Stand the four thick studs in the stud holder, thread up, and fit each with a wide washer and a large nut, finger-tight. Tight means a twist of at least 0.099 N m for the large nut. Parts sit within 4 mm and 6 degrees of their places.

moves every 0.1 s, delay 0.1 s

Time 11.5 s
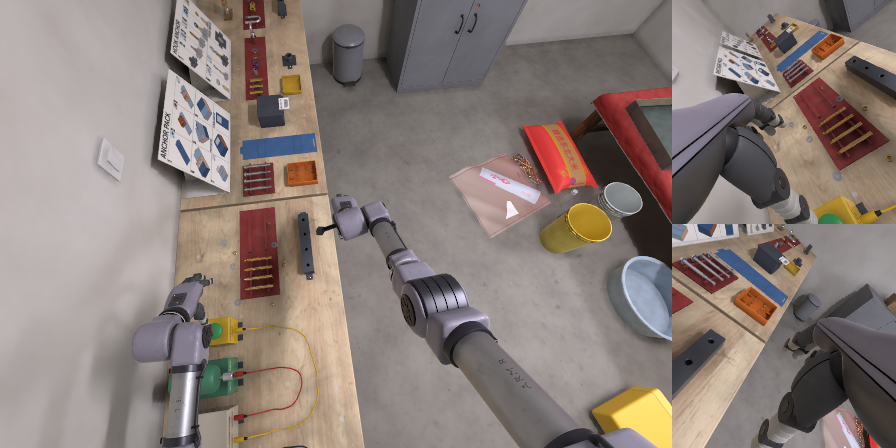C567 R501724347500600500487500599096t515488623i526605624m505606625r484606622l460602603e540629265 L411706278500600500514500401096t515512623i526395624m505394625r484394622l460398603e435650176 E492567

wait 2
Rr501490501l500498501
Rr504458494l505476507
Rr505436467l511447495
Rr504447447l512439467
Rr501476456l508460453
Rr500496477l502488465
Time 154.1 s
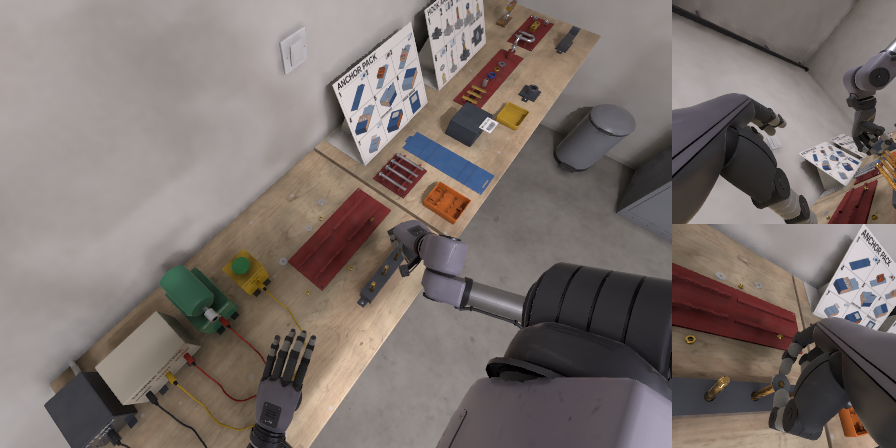C563 R540690329504600499463502593009t515528609i522560609m505545565r488542558l473539553e615626262 L480666261529542586487591460096t515512623i526395624m505394625r484394622l460398603e519644163 E448563

R501504500t501505497i500496499
R500504500
hold
hold
hold
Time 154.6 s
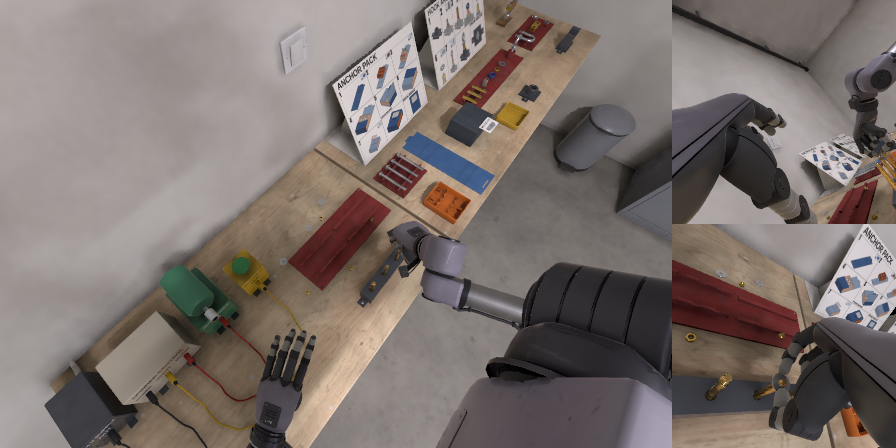C563 R541691329504600499463502593009t516529608i522561610m505545565r488542558l473539553e615627261 L480666261529542586486591460096t515512623i526395624m505394625r484394622l460398603e519644163 E448563

Rt500502500i500497499
R500501500t500500501i500499500
Rt500499500i500501500
hold
Rt500498499i500502500
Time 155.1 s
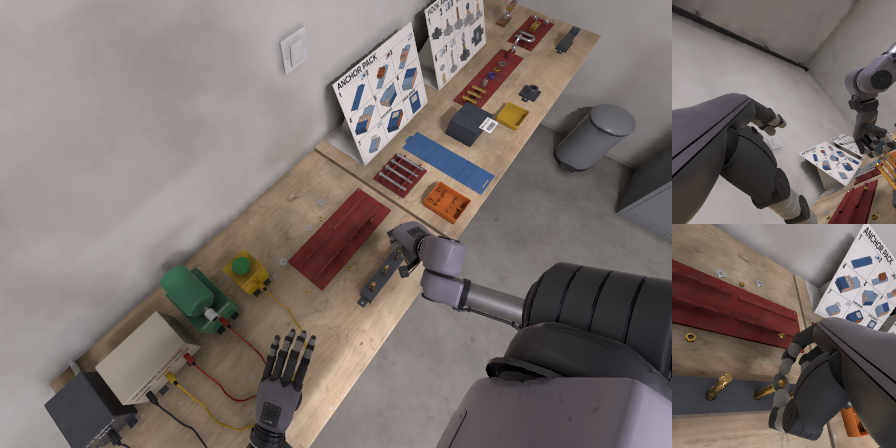C563 R541691329504600499463502593010t515528608i522561610m505545565r488542558l473539553e614627261 L480666261529542586487591460096t515512623i526395624m505394625r484394622l460398603e519644163 E448563

Rt500496500i500505500m500499503r500499503l500499502
Rt500493501i501508499m500499505r500499505l500499504
Ri501508499m500500506r500499506l500499505
Rt500497501m500500506r500499505l500499504
Ri500502500l500500503
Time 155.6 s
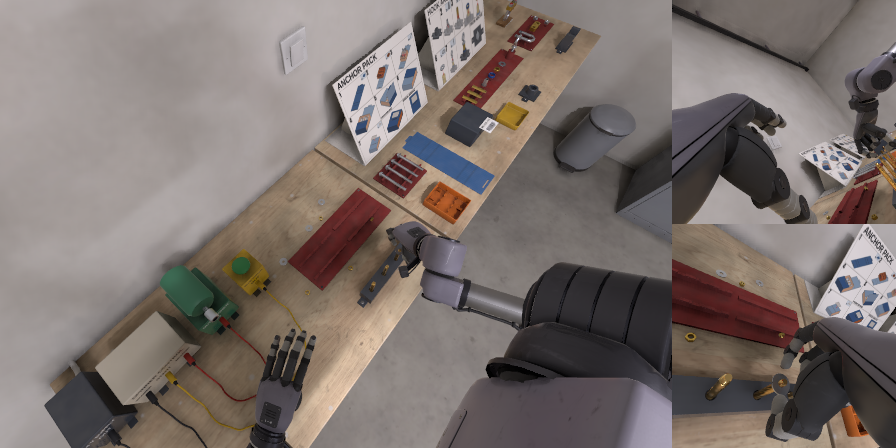C563 R541691329504600499463502593020t515522608i523570609m505544570r489540563l473538557e614627261 L480666261529542586487591460096t515512623i526395624m505394625r484394622l460398603e519644163 E448563

Rt500501500m500500503r500500502l500500502
hold
R500498500m500500501
R500495500
R500492500
R500489500
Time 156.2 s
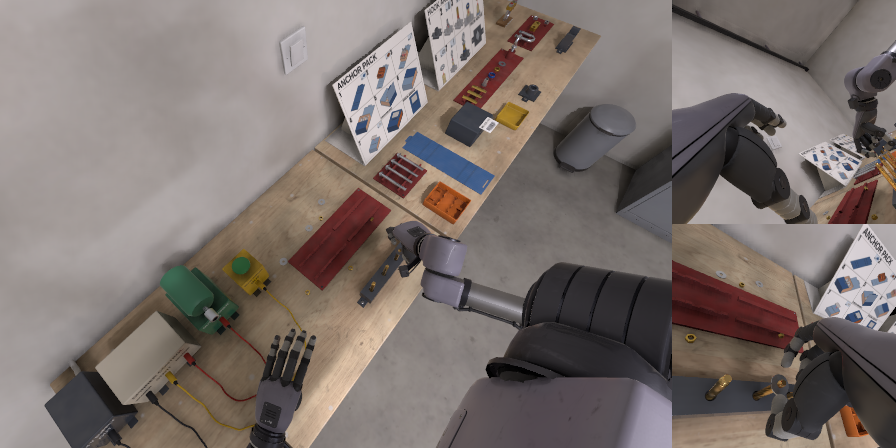C563 R541690329504600499463502593020t515522608i523571610m505544574r489540566l473538559e615626261 L480666261529542586487591460096t515512623i526395624m505394625r484394622l460398603e519644163 E448563

R500490500
hold
hold
hold
R492499507
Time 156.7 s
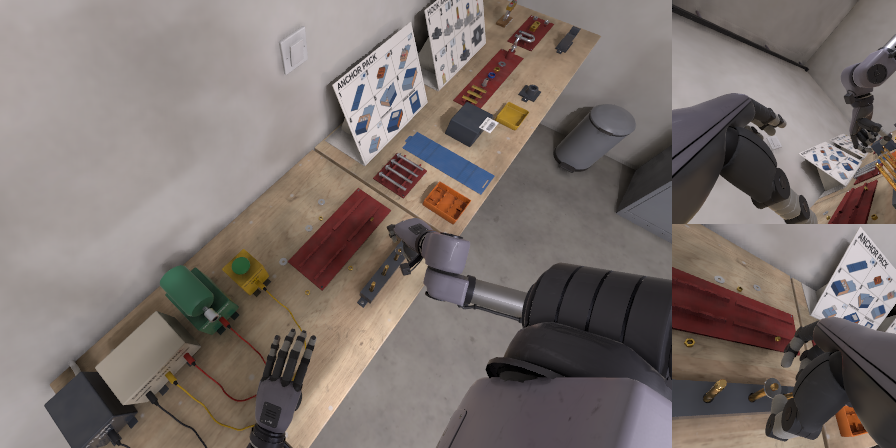C563 R541687329504600499463502593020t515522608i523571610m505544574r489540566l473538559e617624264 L480666261529542586487591460096t515512623i526395624m505394625r484394622l460398603e519644163 E448563

R484497515
R474497525500500501500
R467499532
R465501535
R465503536501501501500
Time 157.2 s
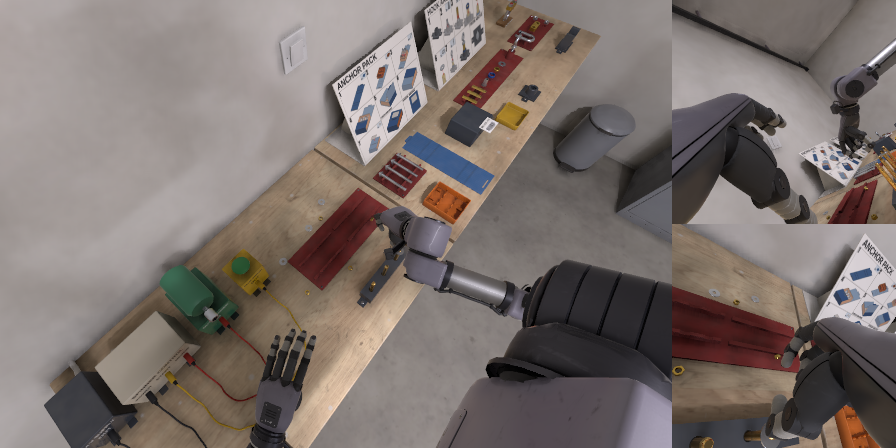C563 R530686339503600499463502593020t515522608i523571610m505544574r489540566l473538559e605634269 L480666261529543586487591460096t515512623i526395624m505394625r484394622l460398603e519644163 E448563

R465506536
R465508534
R464508534
R464509535501501501500
R465511534
